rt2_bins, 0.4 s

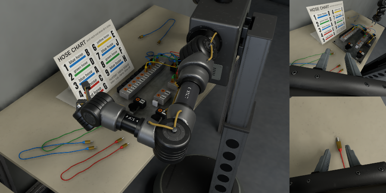R 165 -567 59, -18 -29 -94, -85 53 0, 40. L 385 436 329, 30 -81 -50, -94 -34 0, 40. Base. Camera -115 1291 1232, 26 -70 -67, -93 -36 1

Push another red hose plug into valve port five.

0 125 124 112 128 128 128 194 128 128 128 128 128 128 161 128 128 128
